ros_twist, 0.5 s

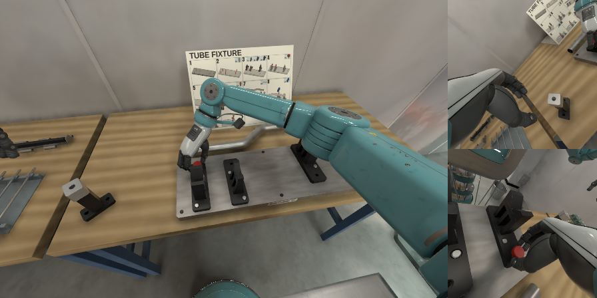R 483 15 911, 1 0 -100, -57 82 -1, 27, tips 15 26 124, 21 69 125, 4 68 125. L 396 360 1098, 0 0 -100, -98 17 0, 47, tips 15 -16 125, 24 -77 126, 6 -78 125. Base. Camera 154 -13 1338, 66 -11 -75, -17 -99 0

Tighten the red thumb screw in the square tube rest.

right_twist: {linear: {x: -0.001, y: 0.000, z: 0.000}, angular: {x: -0.01, y: 0.00, z: 0.91}}
right_gripper: {position: 0.007}
right_thumb: {thumb_x: 0.003, thumb_y: 0.031, thumb_z: -0.009}
right_index: {index_x: 0.000, index_y: -0.018, index_z: -0.006}
right_middle: {middle_x: 0.002, middle_y: -0.012, middle_z: -0.004}
left_twist: {linear: {x: 0.000, y: 0.000, z: 0.000}, angular: {x: 0.00, y: 0.00, z: 0.00}}
left_gripper: {position: 0.047}
left_thumb: {thumb_x: 0.000, thumb_y: 0.000, thumb_z: 0.000}
left_index: {index_x: 0.000, index_y: 0.000, index_z: 0.000}
left_middle: {middle_x: 0.000, middle_y: 0.000, middle_z: 0.000}
cmd_vel: {linear: {x: 0.000, y: 0.000}, angular: {z: 0.000}}
